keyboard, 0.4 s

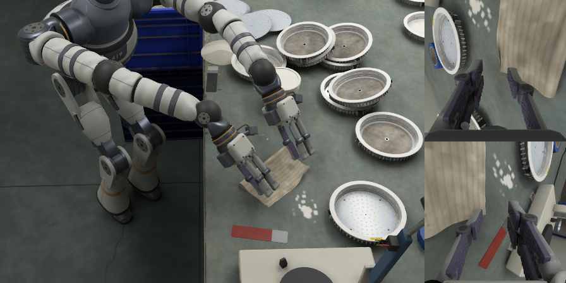R 113 959 791, 60 67 -44, 45 -74 -51, 37. L 217 959 911, 43 72 -54, -54 69 48, 37. Camera 1761, -1 71 70, 100 2 0

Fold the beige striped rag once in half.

R> a25 r59 w15 z11 L> a17 r60 w25 z11
